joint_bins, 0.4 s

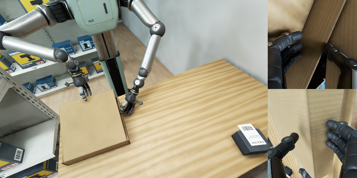R joints 90 58 -122 129 -51 -46 -27, 458 -262 197, 47 -3 -88, -88 5 -47, 55, tips 0 -37 145, 23 35 146, 0 36 147, -23 35 146. L joints 66 18 -124 69 6 1 -102, 598 -51 63, 36 -69 -63, 28 -56 78, 41, tips 0 31 145, 23 -28 147, 0 -28 147, -23 -28 146. Torso joints 924. Base. Camera 1073 -59 805, -65 15 -74, 35 93 -12

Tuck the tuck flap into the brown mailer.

121 125 127 119 140 128 118 112 128 128 128 128 128 128 128 128 128 128 128 128 128 128 128 128 128 128 128 51 128 127 127 128 128 128 128 128 128 128 128 128 128 128 128 128
